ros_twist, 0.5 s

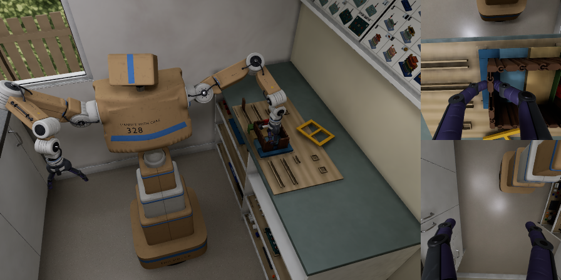R 255 -381 269, 0 0 -100, 0 100 0, 126, tips 0 -74 146, 0 74 147. L 129 640 105, 1 0 -100, -100 1 -1, 6, tips 0 11 145, 0 -11 146. Base. Camera 1207 -3 1390, -66 18 -72, 27 96 -1

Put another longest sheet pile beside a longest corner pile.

right_twist: {linear: {x: 0.000, y: 0.000, z: 0.000}, angular: {x: 0.00, y: 0.00, z: 0.00}}
right_gripper: {position: 0.126}
right_thumb: {thumb_x: 0.000, thumb_y: 0.000, thumb_z: 0.000}
right_index: {index_x: 0.000, index_y: 0.000, index_z: 0.000}
left_twist: {linear: {x: -0.001, y: 0.000, z: -0.005}, angular: {x: 0.00, y: 0.00, z: 0.00}}
left_gripper: {position: 0.000}
left_thumb: {thumb_x: 0.000, thumb_y: 0.026, thumb_z: 0.014}
left_index: {index_x: 0.000, index_y: -0.036, index_z: 0.024}
cmd_vel: {linear: {x: 0.000, y: 0.000}, angular: {z: 0.000}}
